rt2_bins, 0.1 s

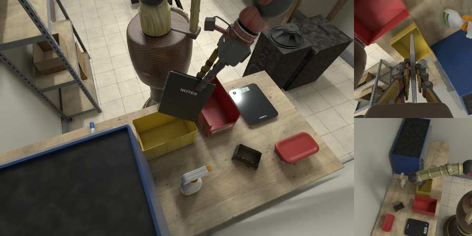R 447 397 350, 24 -38 -89, 95 28 14, 12. Camera 830 490 807, -45 -21 -87, -41 91 -1

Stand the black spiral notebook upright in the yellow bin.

0 139 122 129 132 139 145 255
